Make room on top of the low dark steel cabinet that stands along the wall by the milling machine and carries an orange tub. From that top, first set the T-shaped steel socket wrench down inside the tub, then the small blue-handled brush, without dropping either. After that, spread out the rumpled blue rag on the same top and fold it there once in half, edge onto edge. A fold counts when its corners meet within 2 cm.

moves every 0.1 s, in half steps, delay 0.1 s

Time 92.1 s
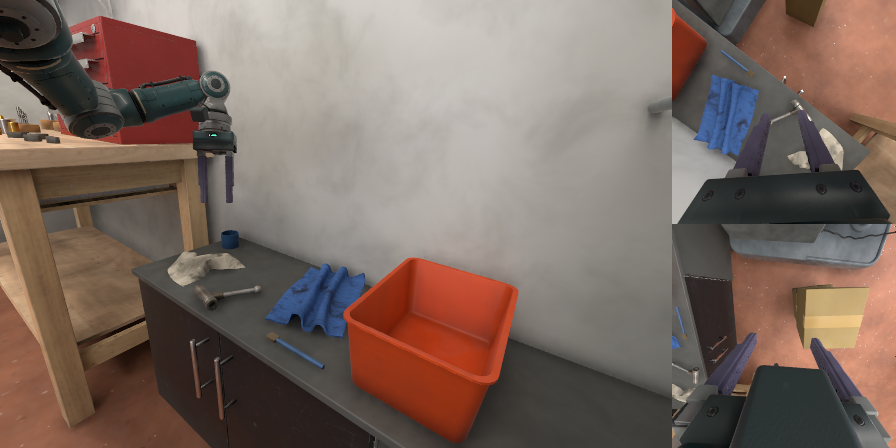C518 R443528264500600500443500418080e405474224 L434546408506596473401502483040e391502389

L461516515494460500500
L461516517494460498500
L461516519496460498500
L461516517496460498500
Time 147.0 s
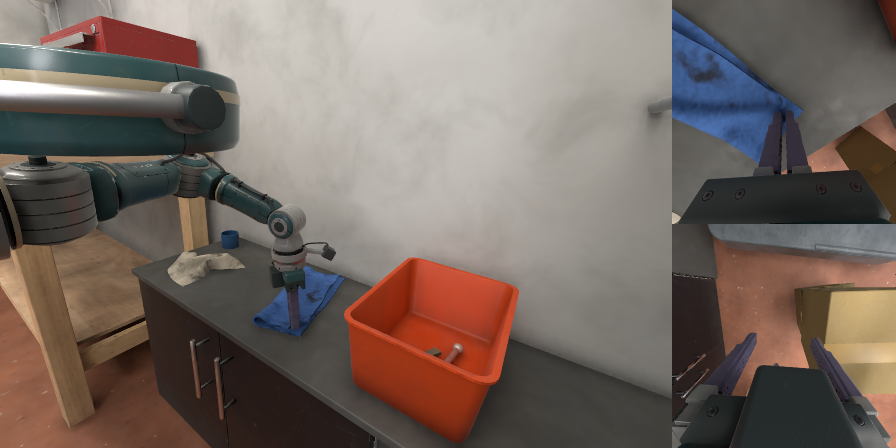C518 R443584264500600500443500418080e405530224 L480608389506600502537500407010e425529398

hold
hold
L500494500
L498480500
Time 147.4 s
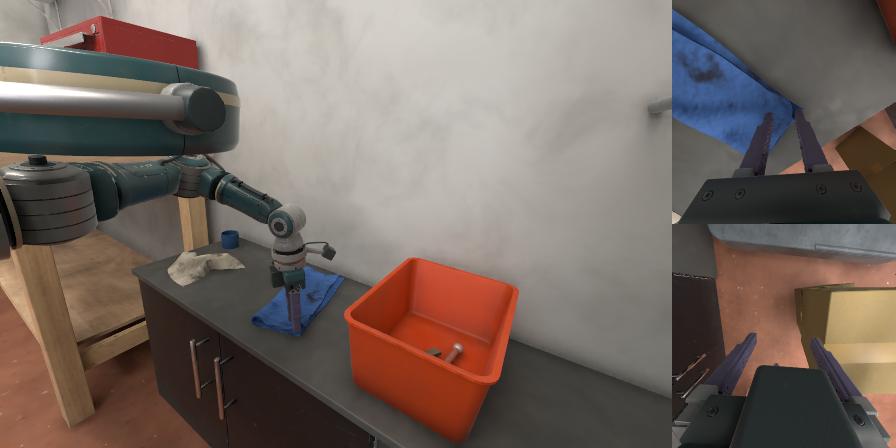C518 R443584264500600500443500418080e405530224 L480608389506600502537500407032e425529398

L490470503
L478466504
L470472504
L470480504
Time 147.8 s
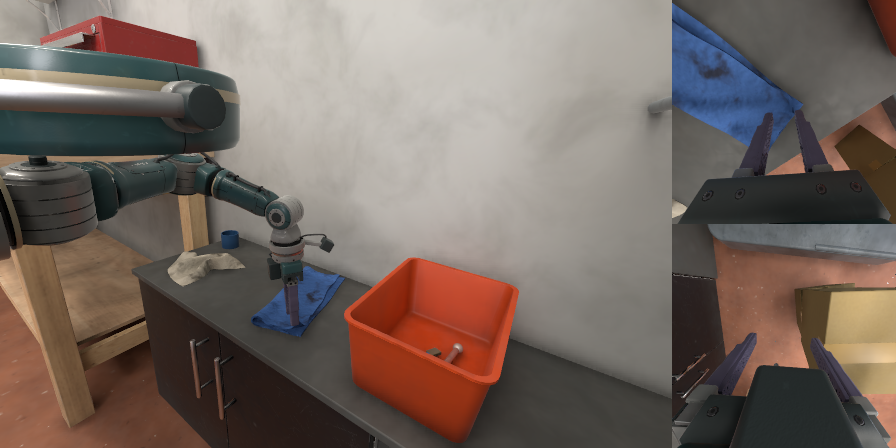C518 R443584264500600500443500418080e405530224 L478603389506600502537500407032e422528398

L480490503
hold
L498500500
hold
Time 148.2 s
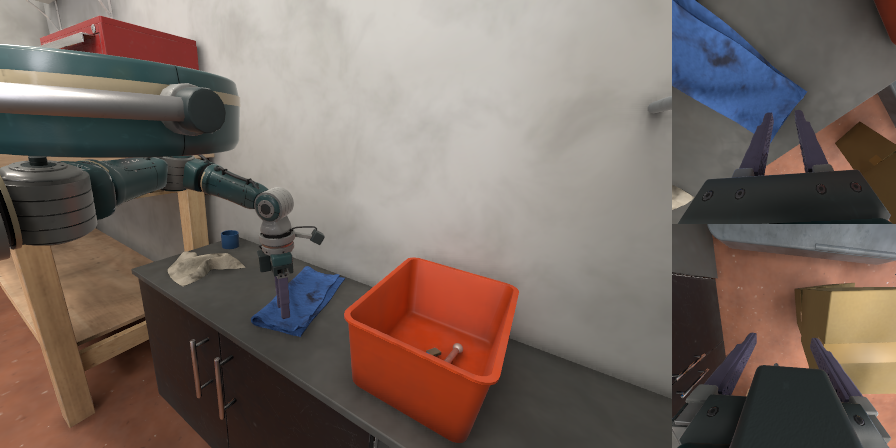C518 R443584264500600500443500418080e405530224 L474600390506600502537500407032e417527399

hold
L520508499
L538518497
L540532495
L526538496502500500500
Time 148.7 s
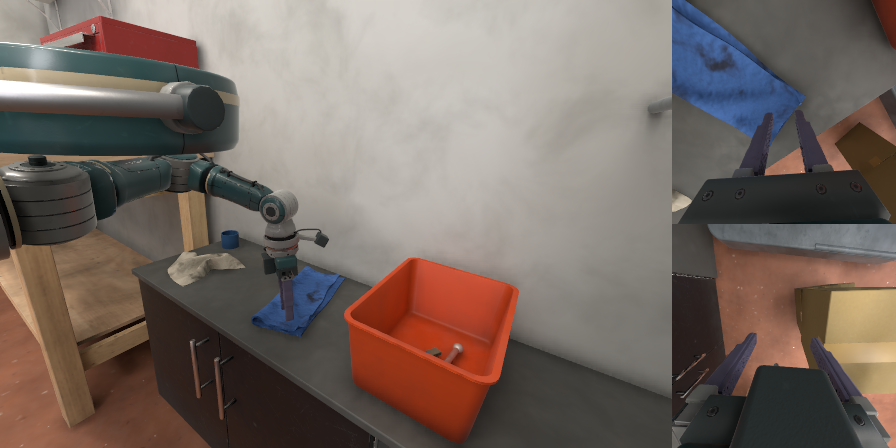C518 R442584264500600500443500418080e405530224 L477602390506600502537500407032e421527398

L512538499e520516497
L502532500e510512497
L500518500
hold
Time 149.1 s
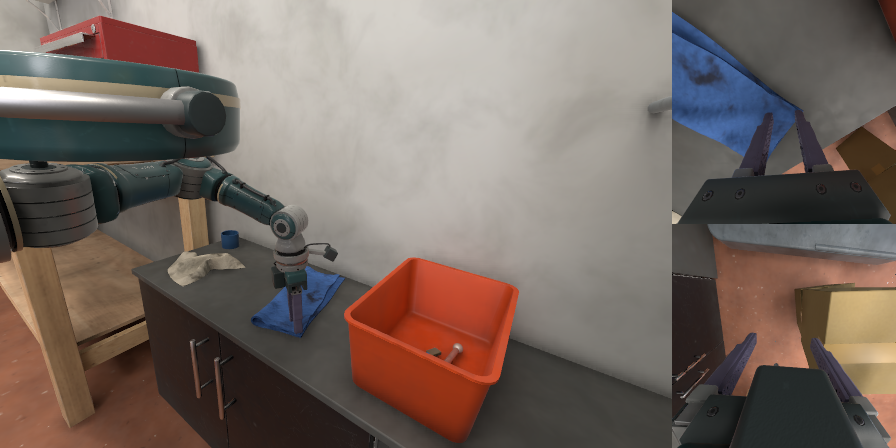C518 R443584264500600500443500418080e405531224 L481609389505600503537501407032e426530397

hold
hold
L491476509
L483450517500498500500
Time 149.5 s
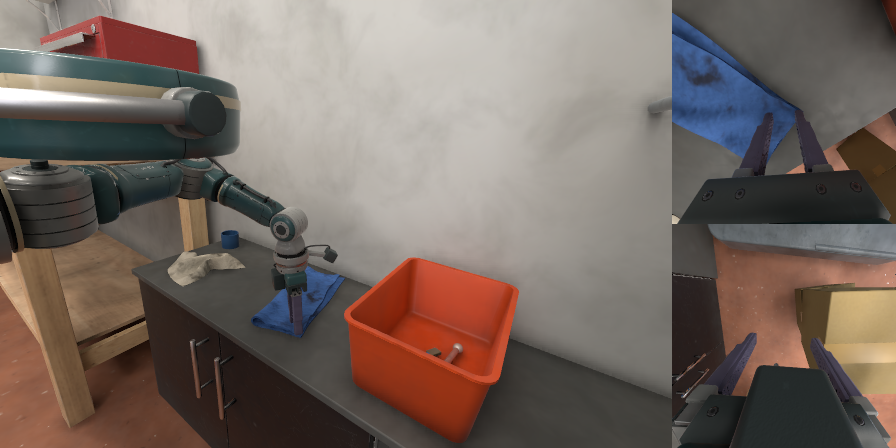C518 R443584264500600500443500418080e405531224 L481609389506600503537501407032e427529397

L476440526502488498500
L476446530504478496500
L476454532506468496500
L476464530506464496500
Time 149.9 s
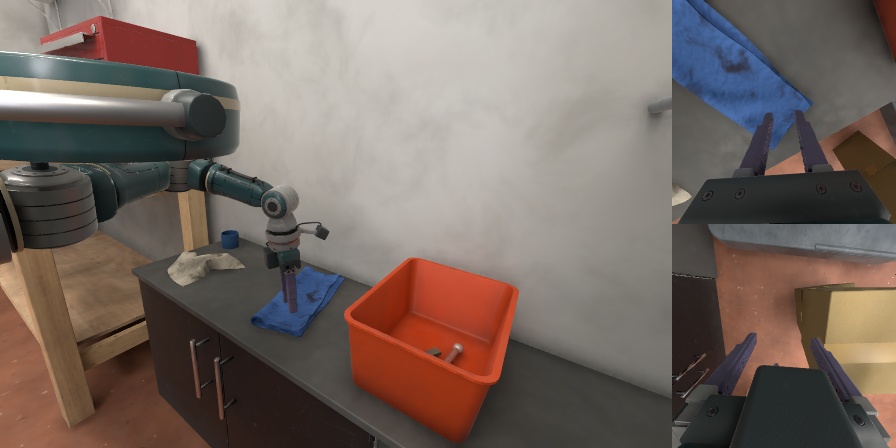C518 R443584264500600500443500418080e405531224 L476598395508600505546501411032e419527399

L474468530506464494500
L474468532508464493500e462494501
L472470534508462493500e466500500
L474472534508462493500e468502498
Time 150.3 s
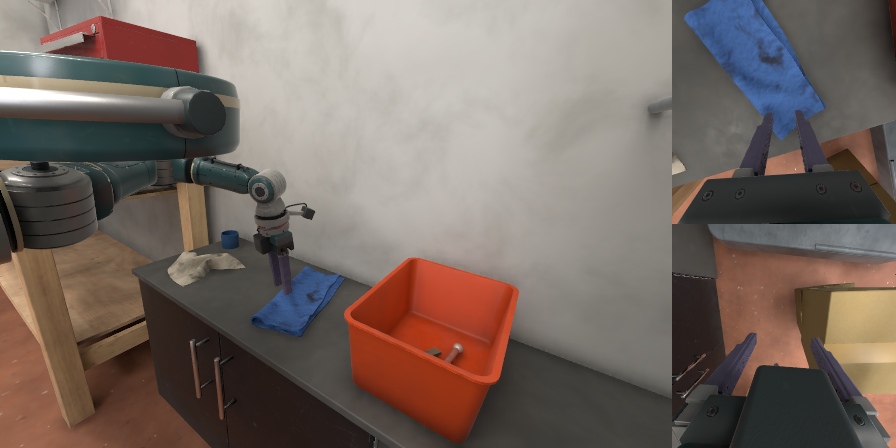C518 R443584264500600500443500418080e405531224 L471591401510599512567502426032e412525399

L474472532506462494500e470502498
L472472532506464496500e474506498
L474470532506464494500e476502498
L474474532508464493500e478496496
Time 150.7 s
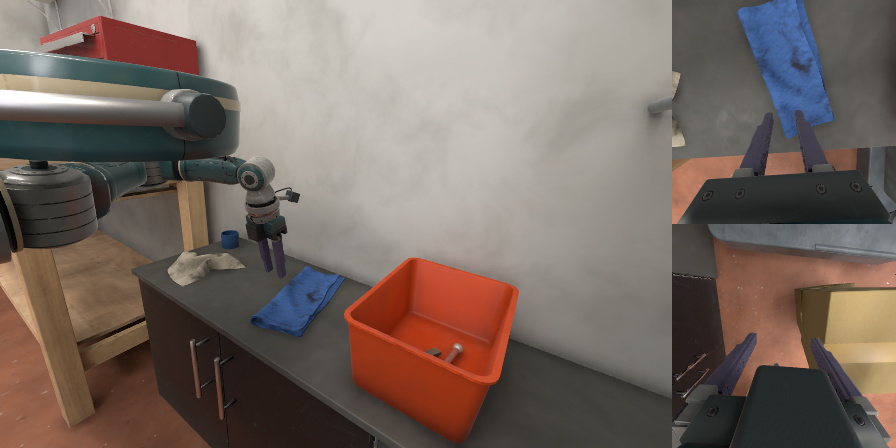C518 R443584264500600500443500418080e405531224 L466585407510598518584502446032e405525399

L474472532508462493500e478492496
L474474530508466495500e484494497
L483482521504478498500e490496499
L493494509502490500500
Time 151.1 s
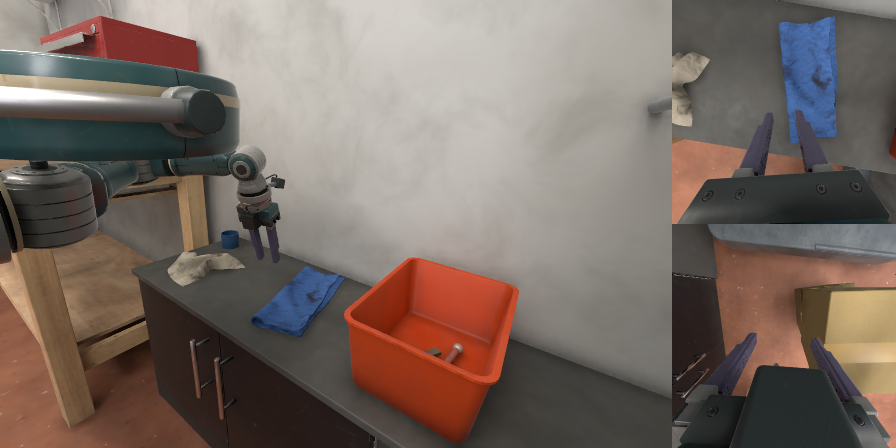C518 R443584264500600500443500418080e405531224 L461580413509596526595500467032e400524398

hold
hold
hold
hold
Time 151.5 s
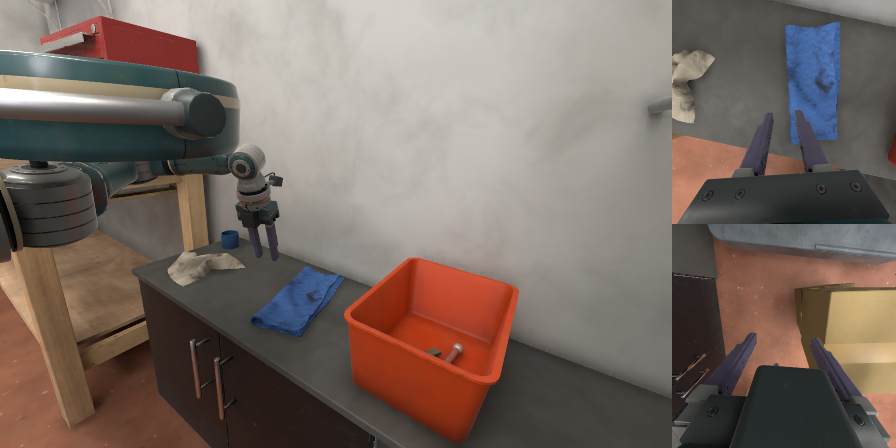C518 R443584264500600500443500418080e405531224 L461580414508596526595500470032e400524398

hold
hold
hold
hold
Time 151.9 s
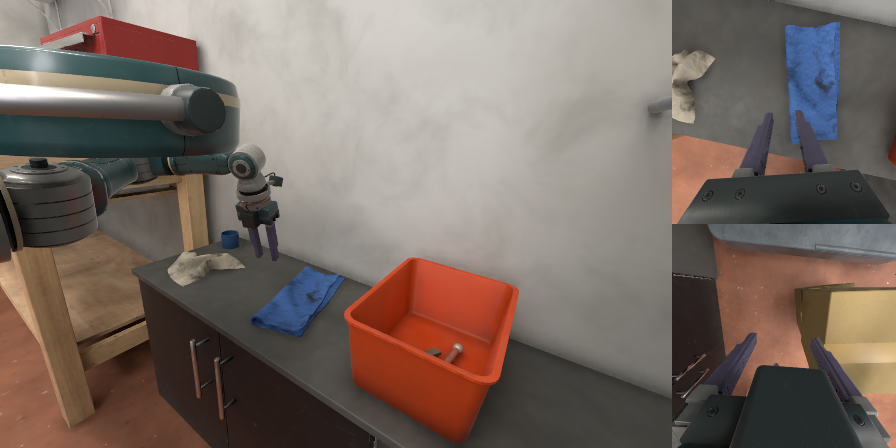C518 R443584264500600500443500418080e405531224 L461580414508596526595500470032e400524398

hold
hold
hold
hold
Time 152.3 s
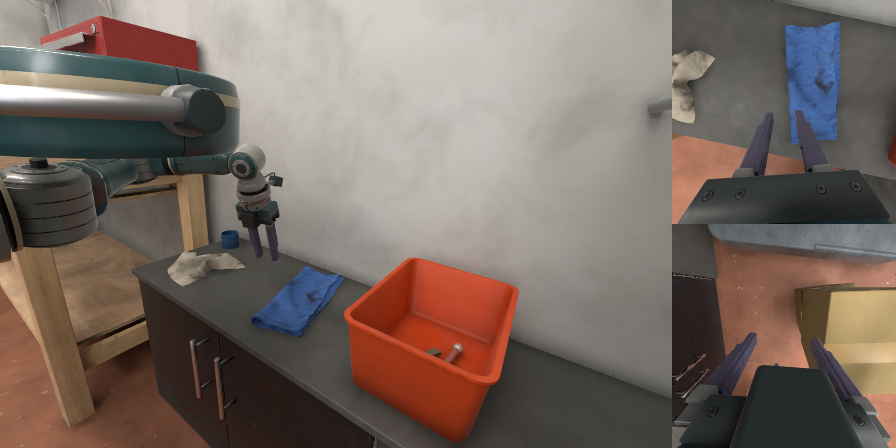C518 R443584264500600500443500418080e405531224 L461580414508596526595500470032e400524398

done
